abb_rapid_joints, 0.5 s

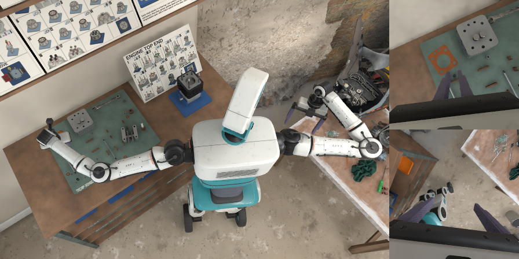R joints 73 109 -56 135 -63 105 -119, 196 -388 179, -18 10 -98, -50 -87 0, 128. L joints 132 106 -117 54 -96 80 -36, 264 804 69, 30 7 -95, 24 -97 0, 24. Torso joints 402. Base. Camera -411 228 1465, 44 -6 -89, -10 -99 2
T_ROB_R: MoveAbsJ [72.6,108.6,-55.6,134.6,-63.0,104.6,-119.2], vmax, fine, tool0;
T_ROB_R: g_MoveTo 128.0;
T_ROB_L: MoveAbsJ [131.7,105.6,-116.9,53.8,-95.6,80.2,-36.4], vmax, fine, tool0;
T_ROB_L: g_MoveTo 23.7;
Set_torso [401.5];
Set_base [0.0,0.0,0.0];

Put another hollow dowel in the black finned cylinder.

T_ROB_R: MoveAbsJ [72.6,108.6,-55.6,134.6,-63.0,104.6,-119.1], vmax, fine, tool0;
T_ROB_L: MoveAbsJ [131.7,105.8,-119.0,53.3,-94.2,78.2,-36.8], vmax, fine, tool0;
Set_base [-0.1,0.0,0.0];
